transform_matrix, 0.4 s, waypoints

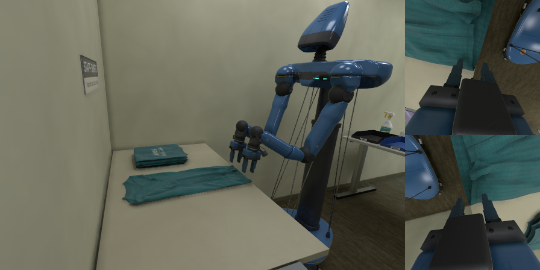R 513 -77 62, 14 0 -99, 99 0 14, 44. L 512 76 62, 14 0 -99, -99 0 -14, 44. Base. Camera 1145 1015 571, -33 -90 -27, -94 34 3
right matrix: 0.005 0.990 0.141 0.513 1.000 -0.005 0.003 -0.077 0.003 0.141 -0.990 0.062; gripper: 0.044
left matrix: -0.001 -0.990 0.143 0.512 -1.000 0.001 -0.001 0.076 0.001 -0.143 -0.990 0.062; gripper: 0.044
base: 0.000 0.000 0.000

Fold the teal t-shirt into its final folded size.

right matrix: 0.002 0.993 0.122 0.512 1.000 -0.002 0.002 -0.077 0.002 0.122 -0.993 0.016
left matrix: 0.001 -0.993 0.120 0.512 -1.000 -0.002 -0.004 0.075 0.004 -0.120 -0.993 0.016
